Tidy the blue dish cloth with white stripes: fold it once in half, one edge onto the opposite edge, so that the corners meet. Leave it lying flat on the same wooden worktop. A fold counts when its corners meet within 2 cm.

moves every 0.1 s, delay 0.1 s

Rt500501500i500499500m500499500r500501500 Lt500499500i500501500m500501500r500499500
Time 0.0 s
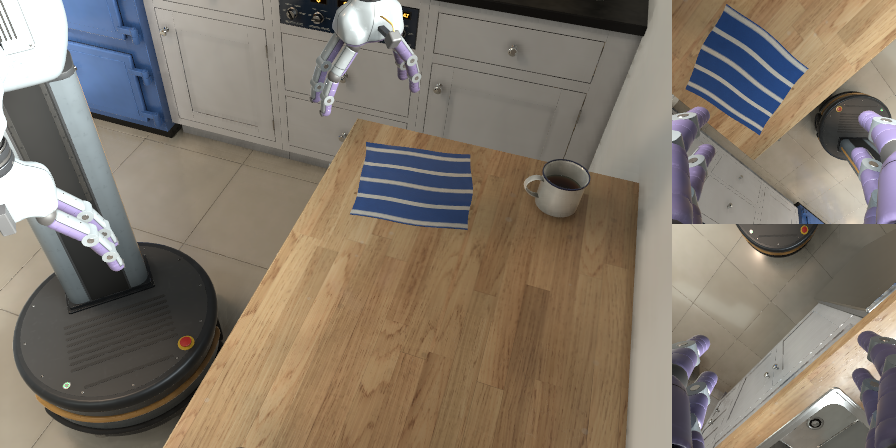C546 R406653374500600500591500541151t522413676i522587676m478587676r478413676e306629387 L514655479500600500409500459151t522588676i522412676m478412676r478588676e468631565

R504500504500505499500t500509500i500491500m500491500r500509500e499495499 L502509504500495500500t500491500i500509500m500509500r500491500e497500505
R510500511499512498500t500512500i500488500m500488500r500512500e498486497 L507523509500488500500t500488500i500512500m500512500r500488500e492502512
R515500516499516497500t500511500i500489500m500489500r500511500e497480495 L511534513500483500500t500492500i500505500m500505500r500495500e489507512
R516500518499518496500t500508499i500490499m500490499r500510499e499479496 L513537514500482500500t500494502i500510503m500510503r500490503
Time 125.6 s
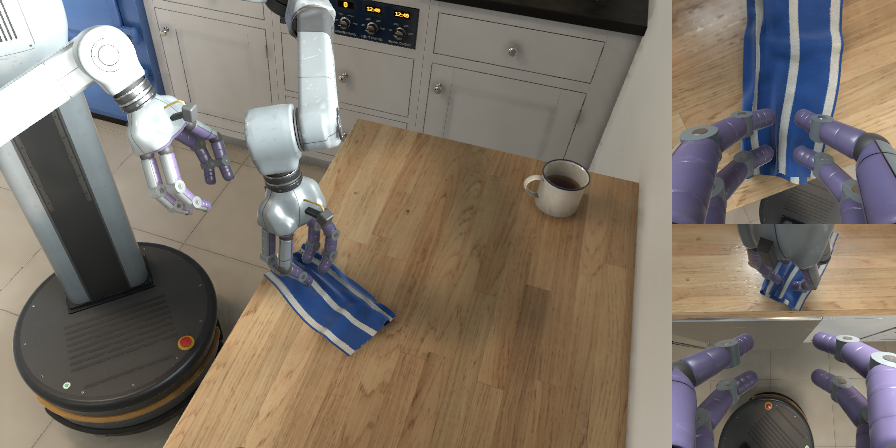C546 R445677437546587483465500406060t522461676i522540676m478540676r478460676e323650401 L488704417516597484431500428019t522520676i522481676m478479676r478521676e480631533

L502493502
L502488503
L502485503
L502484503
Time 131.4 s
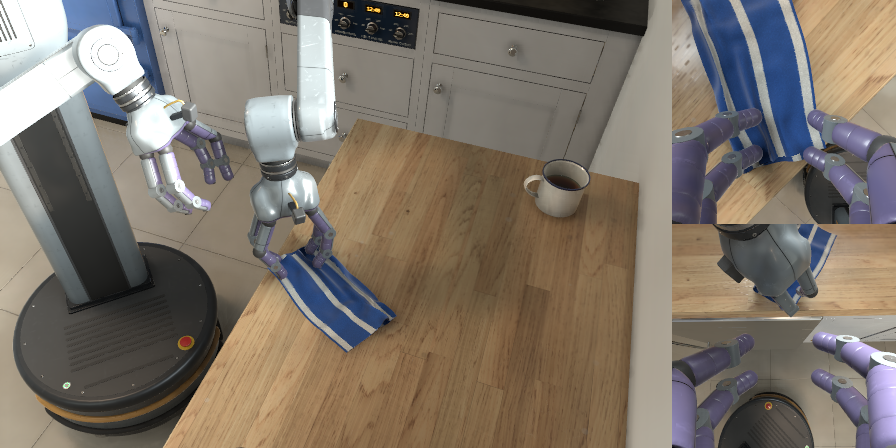C546 R445676437546587483465500406060t522461676i522540676m478540676r478460676e323650401 L483706424511597480407503464047t522534676i522467676m478467676r478532675e480623541

L503503503500498500500r500507501
L503503503500498499500t500504500i500496500m500496500r500509501
L503503503500498499500i500497500m500497500r500509502
L502503502500498499500r500508502
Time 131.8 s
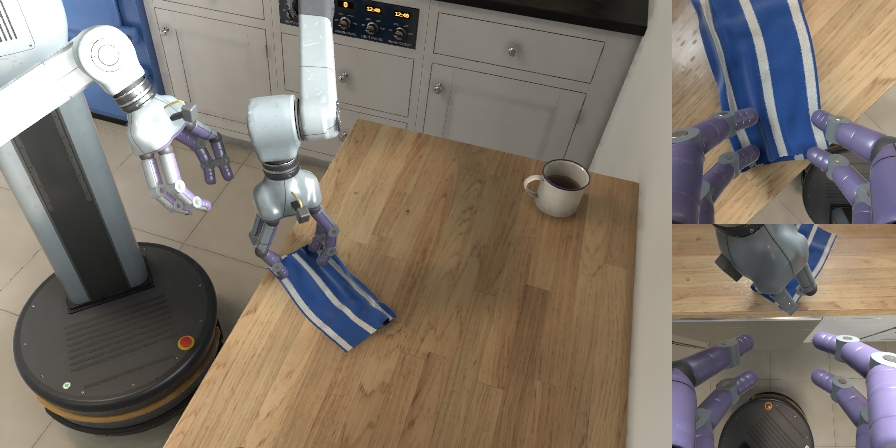C546 R445677437546587483465500406060t522461676i522540676m478540676r478460676e323650401 L484706425511597480408503461055t522538676i522463676m478463676r478536675e480623542

Lr500508502
hold
hold
L500503502496500499500t500501500i500498500m500498500r500508502
L500503504492499498500t500503500i500497500m500496500r500511502
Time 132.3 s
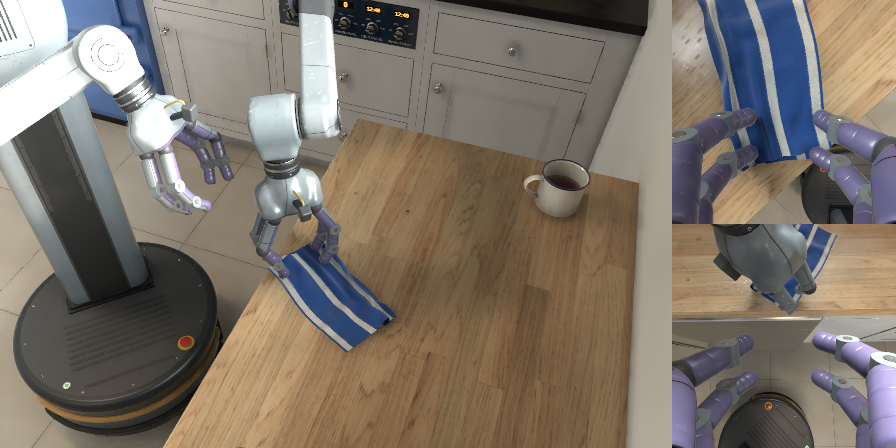C546 R445677437546587483465500406060t522461676i522540676m478540676r478460676e323650401 L485706425512597480408503460058t522539676i522462676m478462676r478538675e480622542

L500502506490499497500i500497500
L500503505491499497500t500504500i500496500m500496500r500512501
L500503504494499498500t500503500i500496500m500497500r500512501
L501504503498498499500t500504500i500496500m500495500r500513500
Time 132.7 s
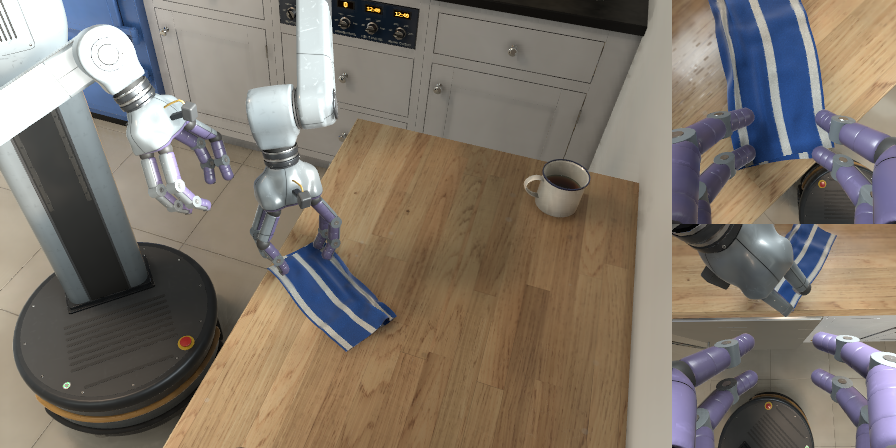C546 R445676437546587483465500406060t522461676i522540676m478540676r478460676e323650401 L485706426515593468409500458064t522542676i522459676m478459676r478542676e480611548

L502504502t500504500i500496500m500494500r500512500
L502504502m500493500
L501504501500499499500
L500503501m500495501r500505501
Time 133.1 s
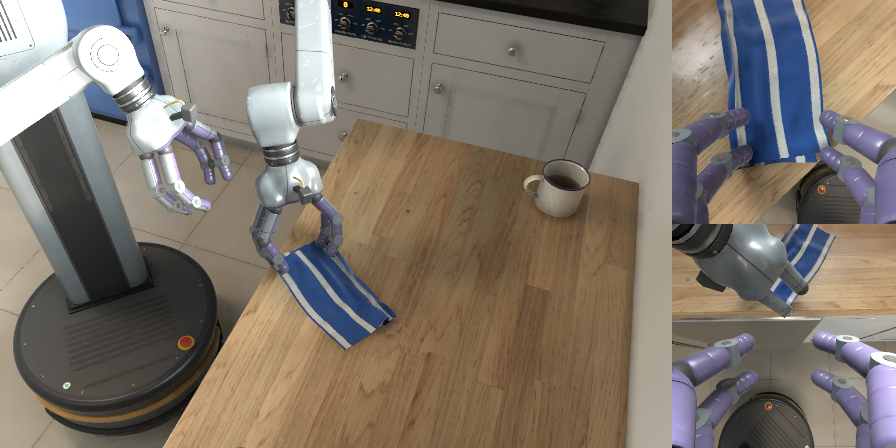C546 R445677437546587483465500406060t522461676i522540676m478540676r478460676e323650401 L486706427516593466410500457072t522546676i522454676m478455675r478551676e479609549

Lm500496501r500503501
Lr500502501
Lm500498500r500500501
L500502500m500499500
L500498500t500499500i500501500m500499500r500503500
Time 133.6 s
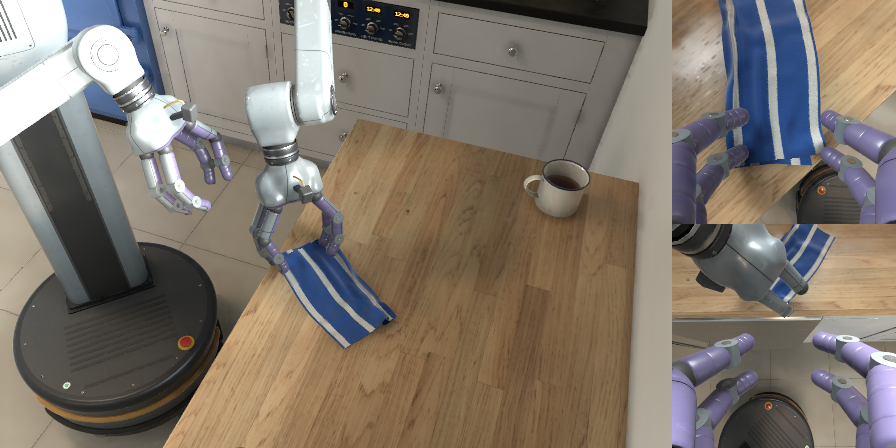C546 R445677437546587483465500406060t522461676i522540676m478540676r478460676e323650401 L486705427517593466410500456074t522547676i522454676m478451676r478552676e479609549

L500494500m500503500r500496500
L499490499t500498500m500505500
L499491501504502501500t500495500i500505500m500512500r500489499
L499495503509505503500t500495500r500488500
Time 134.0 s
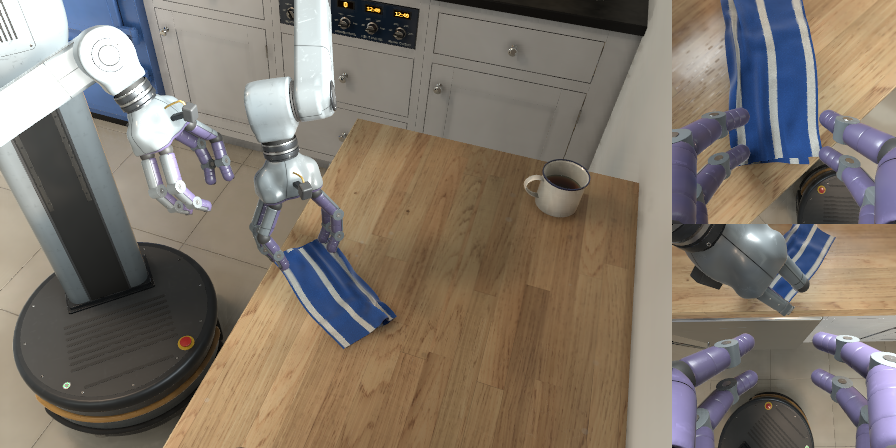C546 R445677437546587483465500406060t522461676i522540676m478540676r478460676e323650401 L486703427517593467410501456072t522545676i522454676m478453676r478549676e479607550

L500498502509505503500t500495500i500505500m500505500r500490500
Lt500495500i500505500m500503500r500495500
L500500500i500505499m500505499r500497499
Lt500491498i500514497m500515497r500488497
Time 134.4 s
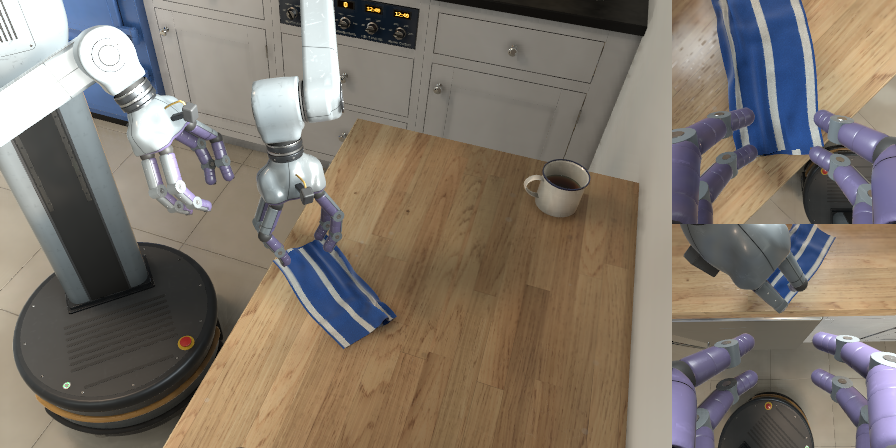C546 R445677437546587483465500406060t522461676i522540676m478540676r478460676e323650401 L486702428512596475408502461059t522539676i522460676m478461676r478539676e480612548

Lt500497499i500504499m500504499r500495499
Lt500501500i500498501m500497501r500502501
Lt500502501i500496502m500494502r500505502
L501500501497502498500t500504501i500495501m500493501r500506501
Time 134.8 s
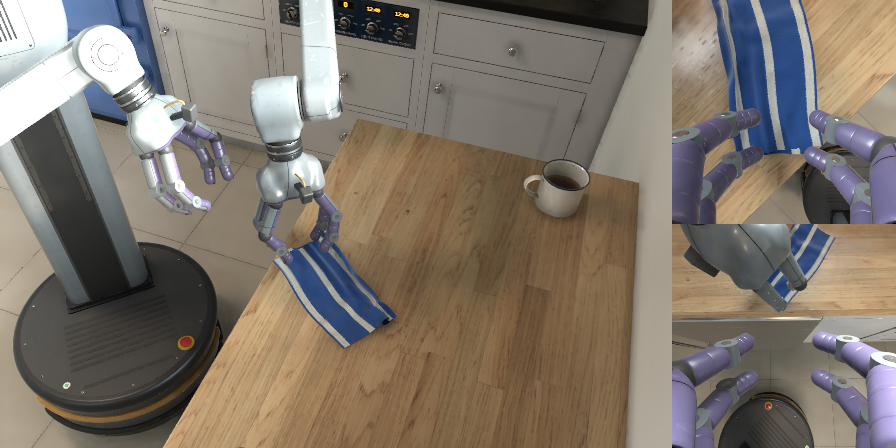C546 R445677437546587483465500406060t522461676i522540676m478540676r478460676e323650401 L486702428512596475408502461051t522536675i522465675m478466675r478534675e480612547

L502499504492506495500m500496500
L501499506489506493500
L499499506488503492500
L498500503491501494500
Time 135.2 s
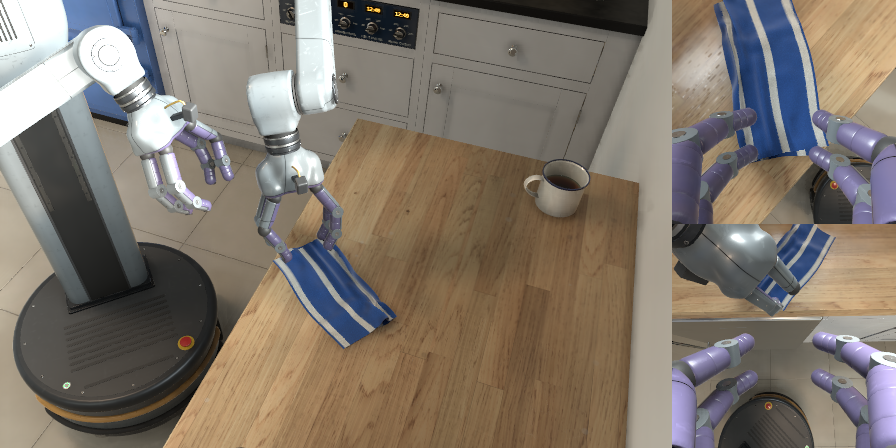C546 R445677437546587483465500406060t522461676i522540676m478540676r478460676e323650401 L486702430518591463406505467057t522538676i522462676m478461676r478539676e478603551

hold
hold
L500501500500500500500
hold
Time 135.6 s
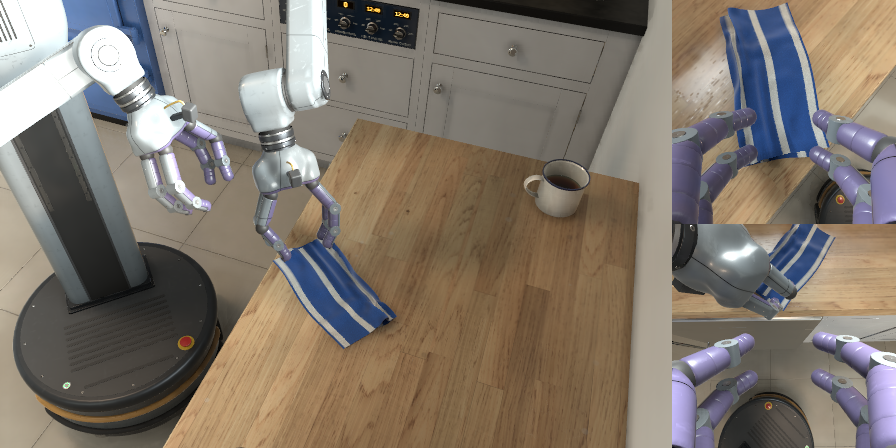C546 R445677437546587483465500406060t522461676i522540676m478540676r478460676e323650401 L486702430521588458406507467057t522538676i522462676m478461676r478539676e477598553

hold
hold
hold
L500503500
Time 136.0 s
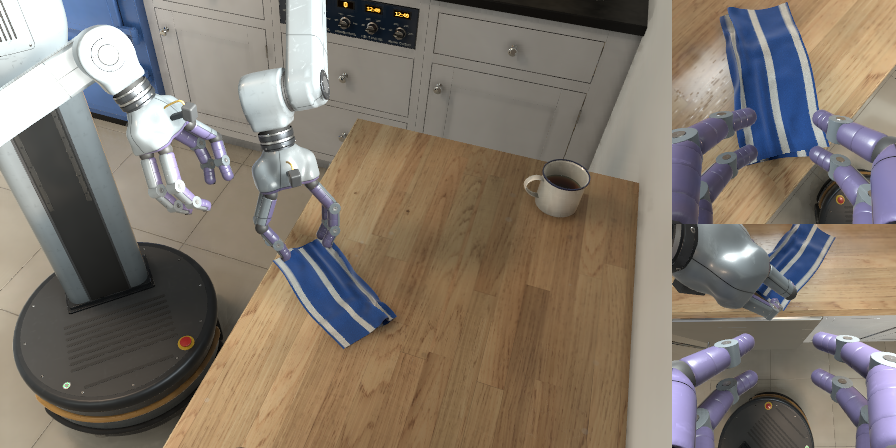C546 R445677437546587483465500406060t522461676i522540676m478540676r478460676e323650401 L486702430521588458406507467057t522538676i522462676m478461676r478539676e477598553

L500506500500499500500
L500506500
L500505500500500501500
L501505500499500502500
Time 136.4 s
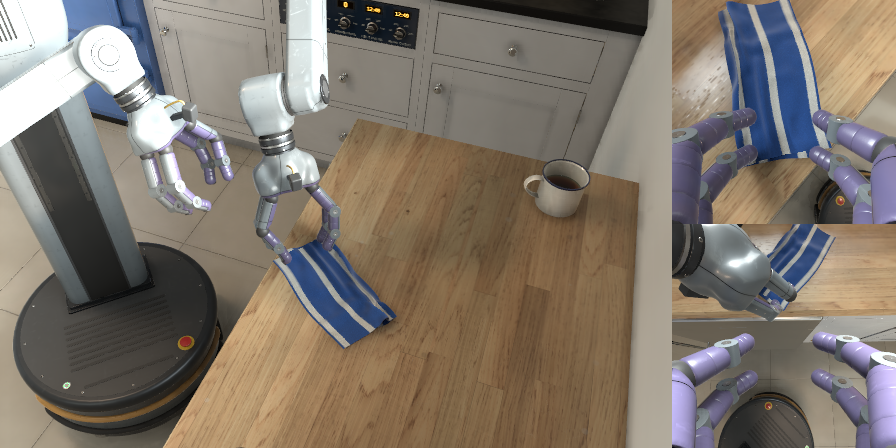C546 R445677437546587483465500406060t522461676i522540676m478540676r478460676e323650401 L486704430521588458406506466057t522539676i522462676m478461676r478539676e477599553

L501504500499500502500t500502500i500498500m500498500r500502500
L502503501499499501500
L502503501500499501500t500504500i500496500m500496500r500505501
L502503501500499500500r500506501
